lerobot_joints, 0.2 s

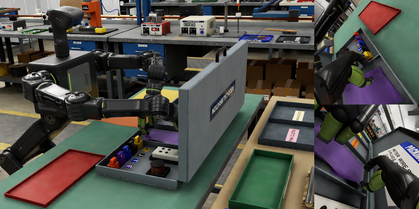R joints 87 23 -82 39 -49 64 92, 677 -110 68, 31 25 -92, 0 96 26, 42, tips 15 18 124, 24 75 126, 7 75 125, -10 40 66, -22 39 59. L joints 94 4 -87 67 104 -66 -30, 504 -114 67, 5 11 -99, 0 99 11, 42, tips 15 -18 124, 23 -75 125, 6 -76 125, -10 -40 66, -21 -39 60. Torso joints 292. Base. Camera 1179 -1362 679, -42 84 -34, 90 44 -5
{"right_j1.pos": 87.0, "right_j2.pos": 22.6, "right_j3.pos": -81.7, "right_j4.pos": 39.3, "right_j5.pos": -48.5, "right_j6.pos": 64.0, "right_j7.pos": 91.7, "right_grip.pos": 44, "right_thumb_x.pos": 14.7, "right_thumb_y.pos": 18.3, "right_thumb_z.pos": 124.2, "right_index_x.pos": 23.6, "right_index_y.pos": 75.3, "right_index_z.pos": 125.7, "right_middle_x.pos": 6.5, "right_middle_y.pos": 75.0, "right_middle_z.pos": 125.4, "right_ring_x.pos": -9.7, "right_ring_y.pos": 39.9, "right_ring_z.pos": 65.8, "right_little_x.pos": -21.6, "right_little_y.pos": 39.3, "right_little_z.pos": 59.3, "left_j1.pos": 93.6, "left_j2.pos": 4.0, "left_j3.pos": -86.6, "left_j4.pos": 67.3, "left_j5.pos": 103.7, "left_j6.pos": -66.3, "left_j7.pos": -29.8, "left_grip.pos": 44, "left_thumb_x.pos": 15.0, "left_thumb_y.pos": -18.2, "left_thumb_z.pos": 124.4, "left_index_x.pos": 23.3, "left_index_y.pos": -75.0, "left_index_z.pos": 125.2, "left_middle_x.pos": 6.1, "left_middle_y.pos": -75.7, "left_middle_z.pos": 125.4, "left_ring_x.pos": -9.8, "left_ring_y.pos": -40.0, "left_ring_z.pos": 66.3, "left_little_x.pos": -21.4, "left_little_y.pos": -38.8, "left_little_z.pos": 59.6, "t1.pos": 291.7, "forward.pos": 0.0, "left.pos": 0.0, "turn_left.pos": 0.0}

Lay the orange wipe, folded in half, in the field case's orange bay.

{"right_j1.pos": 87.1, "right_j2.pos": 23.6, "right_j3.pos": -81.9, "right_j4.pos": 41.5, "right_j5.pos": -48.7, "right_j6.pos": 63.2, "right_j7.pos": 92.8, "right_grip.pos": 44, "right_thumb_x.pos": 14.8, "right_thumb_y.pos": 17.8, "right_thumb_z.pos": 124.1, "right_index_x.pos": 23.6, "right_index_y.pos": 75.4, "right_index_z.pos": 125.6, "right_middle_x.pos": 6.5, "right_middle_y.pos": 76.0, "right_middle_z.pos": 125.4, "right_ring_x.pos": -9.7, "right_ring_y.pos": 39.8, "right_ring_z.pos": 65.8, "right_little_x.pos": -21.3, "right_little_y.pos": 39.4, "right_little_z.pos": 58.6, "left_j1.pos": 93.7, "left_j2.pos": 4.6, "left_j3.pos": -86.6, "left_j4.pos": 68.7, "left_j5.pos": 103.6, "left_j6.pos": -66.2, "left_j7.pos": -28.9, "left_grip.pos": 44, "left_thumb_x.pos": 15.0, "left_thumb_y.pos": -18.0, "left_thumb_z.pos": 124.8, "left_index_x.pos": 23.3, "left_index_y.pos": -75.0, "left_index_z.pos": 125.2, "left_middle_x.pos": 6.2, "left_middle_y.pos": -75.6, "left_middle_z.pos": 125.5, "left_ring_x.pos": -9.8, "left_ring_y.pos": -40.0, "left_ring_z.pos": 66.4, "left_little_x.pos": -20.7, "left_little_y.pos": -39.3, "left_little_z.pos": 59.1, "t1.pos": 291.7, "forward.pos": -0.2, "left.pos": -0.1, "turn_left.pos": 0.0}
